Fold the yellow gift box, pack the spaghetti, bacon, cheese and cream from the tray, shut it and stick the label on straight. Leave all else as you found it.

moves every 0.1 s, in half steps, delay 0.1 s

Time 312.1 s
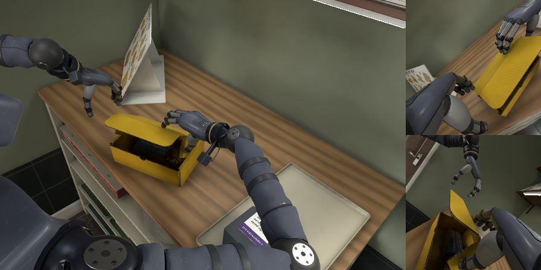C541 R484653423454581537437441551081t515499625i521595625m504595625r487590622l472592608e543638320 L433637436499600500427499432071t516496625i521411625m504410625r488409622l472393601e332590425

L549498481490474509500t500492500i500504500m500502500r500503500l500502501
L550504483490474509500t499498500i500501500m500501500l500504503
L551508486488474508500t500494500i500504500m500503500l500510505
L549510490489474506500t500502500i500499500m500501500l500514507e577480496
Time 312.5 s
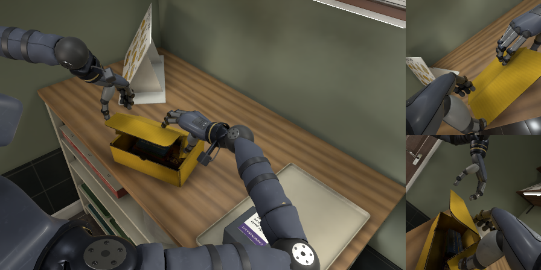C541 R484653423454581537437441551081t515499625i521595625m504595625r487590622l472592608e543638320 L444637432493599491442489419063t515491625i521414625m504413625r488412622l472396603e349583427

L541514490491478505500
L529516492494484504500m500499500l500507503
L517522494495490502500
L505524498497496503500
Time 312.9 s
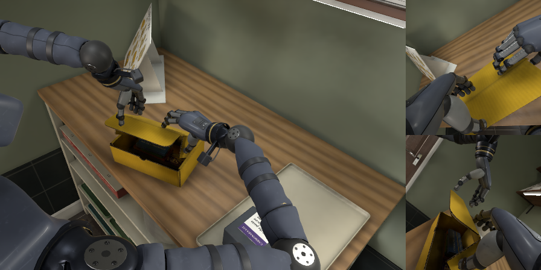C541 R484653423454581537437441551081t515499625i521595625m504595625r487590622l472592608e543638320 L452640430491598483455481412064t515493625i521413625m504414625r488412622l472410609e363580427

L500524500497498501500
L501520498
L501512498
hold
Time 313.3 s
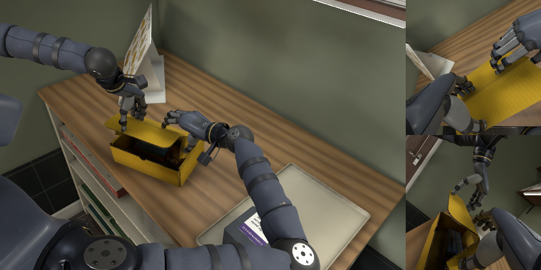C541 R484653423454581537437441551080t515499625i521594625m504595625r487590622l472592608e543638320 L452644430491598482457480412065t515493625i521413625m504413625r488412622l472410609e365582428

Rt500499500i500502500r500506500l500505498
R500500500 L500500500
hold
hold
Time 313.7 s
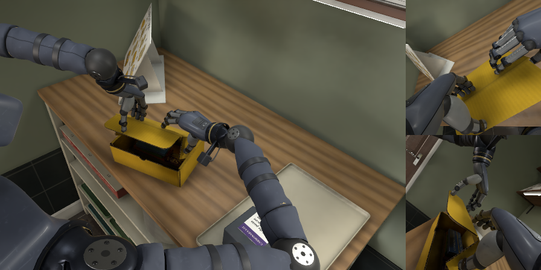C541 R484653423454581537437441551082t515498625i521595625m504595625r487595622l472596607e543638320 L452645430491598482457480412065t515493625i521413625m504413625r488412622l472410609e366582428

hold
hold
R507492503498498499500
R515484506497498497500 Lm499499501
R518482514496496494500
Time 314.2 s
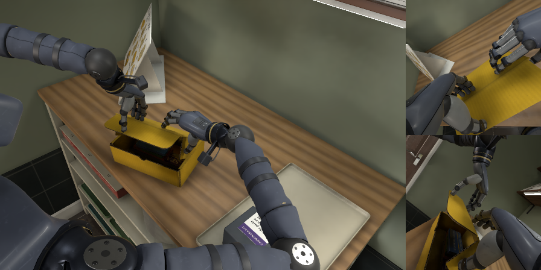C541 R484653423454581536437442551082t515498625i521595625m504595625r487596622l472597606e543638320 L452645430491598482457480412065t515493625i521413625m504413625r488412622l472410609e366582428

R520488521494494493500
R520494532494494493500
R520500542495494491500 Lm500501500
R521502556495492491500
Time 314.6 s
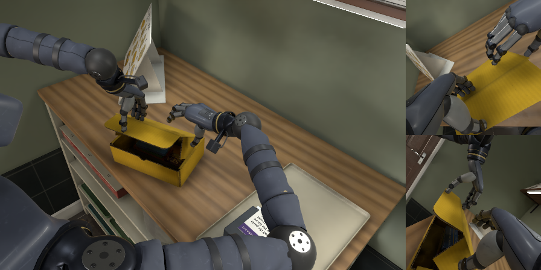C541 R489650427457584532432446550082t515498625i521595625m504595625r487596622l472597606e542636326 L452645429491598482457480412065t515493625i521413625m503412626r488412622l472410609e366582428

R523504565493492491500e473484578 Lm501501499
R524506570494492489500e467478582
R520508568496492490500e462480584
R515510560495492491500
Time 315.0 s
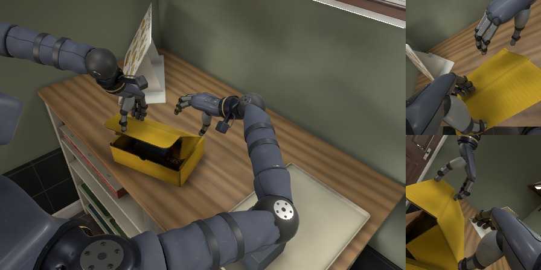C541 R494651441461589525426454548082t515498625i521595625m504595625r487596622l472597606e536633342 L452645430491598482457480412065t515493625i521413625m504413625r488412622l472410609e366582428

R510512551495492491500
R496520542497494490500
R483532536497494490500
R472540536497494492500
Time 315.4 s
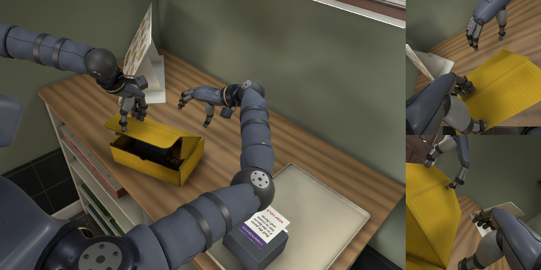C541 R496655452465592519420460545082t515498625i521595625m504595625r487596622l472597606e527631357 L452645430491598482457479412065t515493625i521413625m504413625r488412622l472410609e366583428

R465546538496494494500
R463550533498494495500
R464550526500496496500
R471546519 Lm499500501
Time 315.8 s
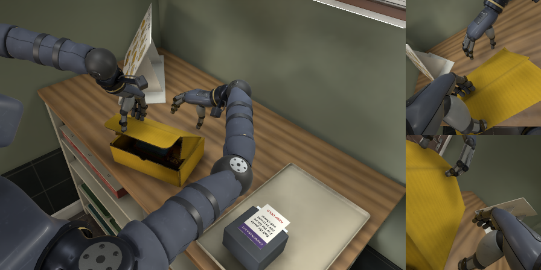C541 R489664460468594515416465542082t515498625i521595625m504595625r487596622l472597606e517633368 L452645430491598482457479412065t515493625i521413625m504413625r488412622l472410609e366583428

R478540513500498500500
R480538507500498500500
R481536505e489510506 Lm500501500
R486528503
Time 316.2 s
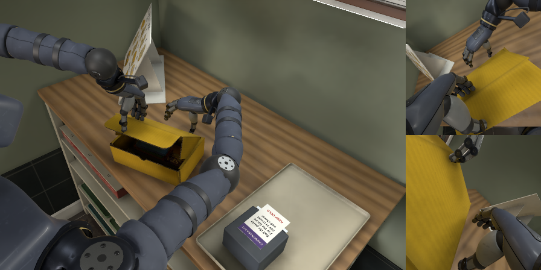C541 R483674463469594514415466540082t515498625i521595625m504595625r487596622l472597606e511637372 L452645430491598482457480412065t515493625i521413625m504413626r488412622l472410609e366583428

R490520498
R490512494500498500500
R493504491
R496502490
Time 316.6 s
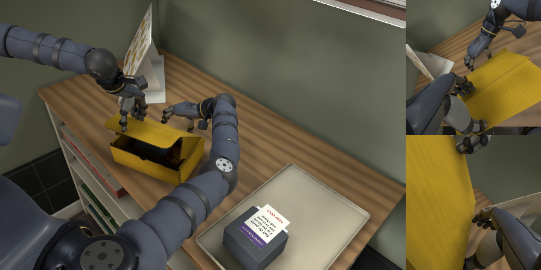C541 R481679462469594514415466540082t515498625i521595625m504595625r487596622l472597606e511638371 L452645430491598482457480412065t515493625i521413625m504413626r488412622l472410609e366582428

R497502490
hold
Lm501501500
hold
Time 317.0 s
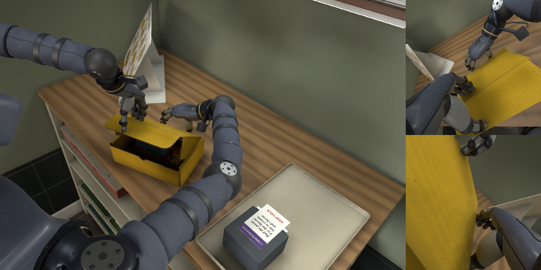C541 R480679461469594514415466540082t515498625i521595625m504595625r487596622l472597606e513639369 L452645430491598482457480412065t515493625i521413625m504413625r488412622l472410609e366582428

hold
L499504497505500498500
L498508495510500496500
L498512495514500493500
L498514495516500491500
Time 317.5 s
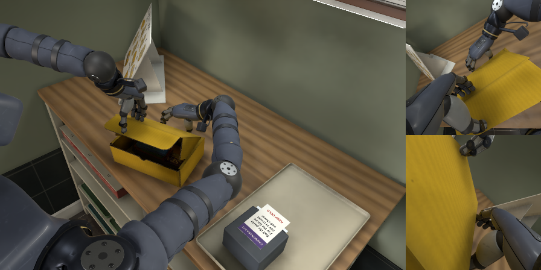C541 R480679461469594514415466540082t515498625i521595625m504595625r487596622l472597606e513639369 L452645429493599485457484411065t515494625i521413625m504413625r488412622l472410609e365582427

L496516494519500490500
L496518494518500492500t499499500
L495520491516500491500m499500500
L495520491516500491500t500497500i500501500m499501500
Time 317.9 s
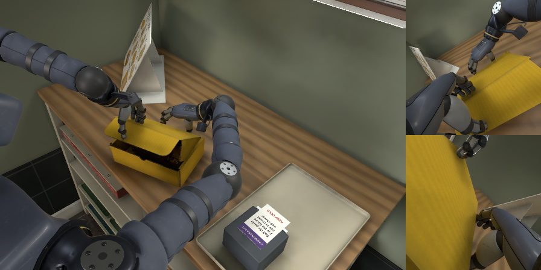C541 R480679461469594514415466540082t515498625i521595625m504595625r487596622l472597606e513639369 L452649429499600498456498410066t515495625i521413625m505414625r488412622l472410609e364581427

L495520491516500491500t500492500i500504500m500502500
Ri500500501 L497520492516500491500t500491500
L498522495518500492500e516498498
L497522497518500492500t500495500e520498497
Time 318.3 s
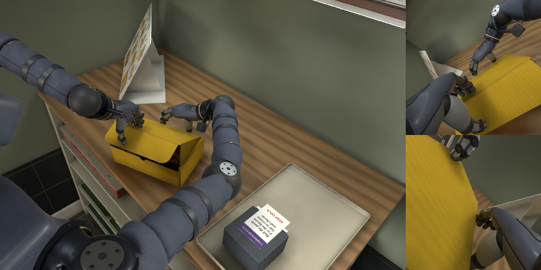C541 R480679461469594514415466540082t515498625i521596625m504595625r487596622l472597606e513639369 L451653427506599511456512411060t515491625i521416625m504415625r488412622l472410609e365582427

Ri501499500 L500518496519500490500t500504500i501496500m500498500e522504500
L500518496519500490500e523508501
L499516497516500493500t500505500i500497500
L501512498513500494500
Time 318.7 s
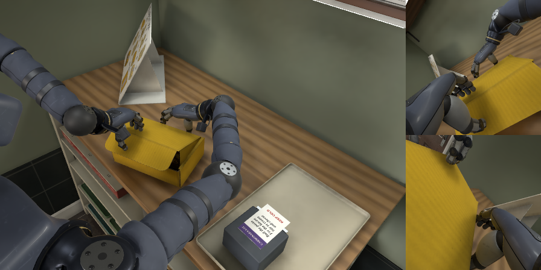C541 R480679461469594514415466540082t515498625i521595626m504595625r487596622l472597606e513639369 L451657427512596524458527414063t515492625i521414626m504414625r488412622l472410609e370582427

L500506500509500495500
L501502503506500496500t501499500
Ri501499499 L501500507505498498500
L503500508t501497500
